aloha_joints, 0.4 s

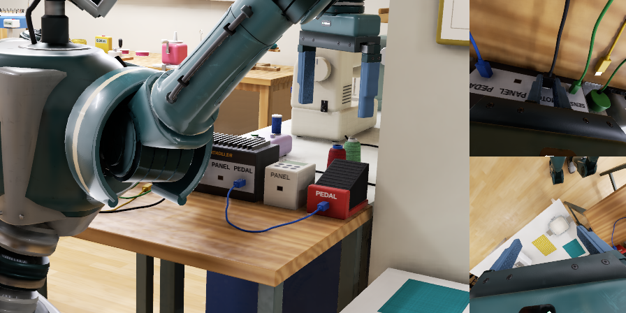R joints -7 132 38 113 -41 94 -138, 323 -262 333, 0 0 -100, 0 100 0, 110. L joints 105 63 -118 94 -101 64 -121, 531 409 55, 30 14 -94, -42 91 0, 21. Torso joints 379. Base. Camera -414 -1045 501, 57 79 -23, 81 -58 3
[1.837, 1.105, -2.063, 1.633, -1.761, 1.119, -2.120, 0.19, -0.124, 2.302, 0.656, 1.973, -0.724, 1.635, -2.410, 1.00, 0.379, 0.000, 0.000, 0.000]

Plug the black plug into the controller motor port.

[1.824, 1.082, -2.057, 1.583, -1.749, 1.108, -2.145, 0.00, -0.129, 2.306, 0.657, 1.970, -0.723, 1.633, -2.411, 1.00, 0.379, 0.000, 0.000, 0.000]
